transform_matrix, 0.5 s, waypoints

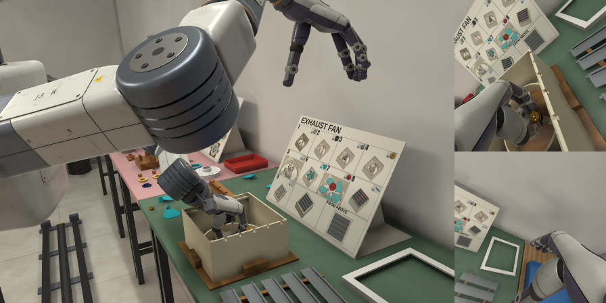R 623 -124 1260, 0 0 -100, 100 0 0, 96, tips 15 -12 123, 21 106 124, 4 106 125, -13 107 122, -28 104 102. L 471 81 864, 2 13 -99, -94 -35 -6, 22, tips 15 -28 124, 23 -65 125, 6 -65 125, -10 -40 66, -21 -39 59. Base. Camera 353 -762 1346, 14 95 -29, 98 -17 -8
right matrix: 0.000 1.000 -0.001 0.623 1.000 0.000 0.000 -0.124 0.000 -0.001 -1.000 1.260; gripper: 0.096; thumb: 0.015 -0.012 0.123; index: 0.021 0.106 0.124; middle: 0.004 0.106 0.125; ring: -0.013 0.107 0.122; little: -0.028 0.104 0.102
left matrix: 0.352 -0.936 0.020 0.471 -0.929 -0.347 0.127 0.081 -0.112 -0.063 -0.992 0.864; gripper: 0.022; thumb: 0.015 -0.028 0.124; index: 0.023 -0.065 0.125; middle: 0.006 -0.065 0.125; ring: -0.010 -0.040 0.066; little: -0.021 -0.039 0.059
base: 0.000 0.000 0.000

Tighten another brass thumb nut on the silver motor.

right matrix: 0.000 1.000 0.000 0.622 1.000 0.000 0.001 -0.123 0.001 0.000 -1.000 1.260
left matrix: 0.373 -0.928 0.016 0.470 -0.919 -0.367 0.142 0.082 -0.126 -0.068 -0.990 0.864; gripper: 0.014; thumb: 0.015 -0.032 0.124; index: 0.023 -0.061 0.125; middle: 0.006 -0.060 0.125
